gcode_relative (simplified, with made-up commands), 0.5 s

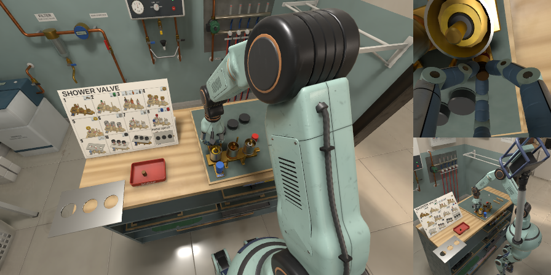R 471 32 67, -1 0 -100, 76 65 -1, 11, tips 0 -13 146, 12 7 146, -12 7 146. Base. Head -17 52. Camera 44 188 669, 59 -18 -78, -30 -96 0

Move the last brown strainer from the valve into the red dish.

G91 G1 X0.2 Y1.6 Z37.2 A0.0 B0.0 C0.3 S0.0
